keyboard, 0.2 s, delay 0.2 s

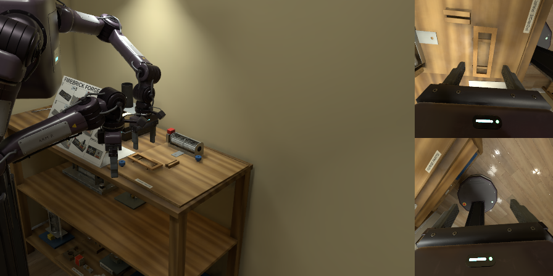R -254 588 1069, 0 100 0, 21 0 -98, 110. L -213 673 1411, 0 100 1, -64 1 -77, 78. Base. Camera 776, 2 41 91, 100 -6 0

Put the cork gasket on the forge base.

L> f5
